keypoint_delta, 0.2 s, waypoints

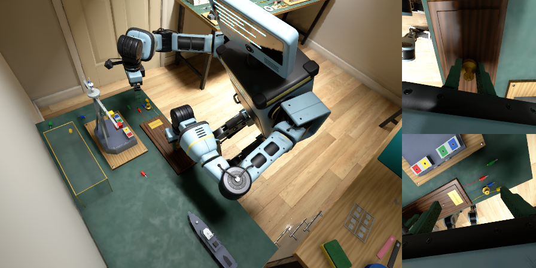R -174 694 712, 0 100 0, -41 0 91, 110. L 34 831 538, 0 100 0, -91 0 -41, 26. Base. Camera 889, 13 80 59, 99 -17 0

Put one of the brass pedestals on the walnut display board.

L500505500524499510476499488 B500500500
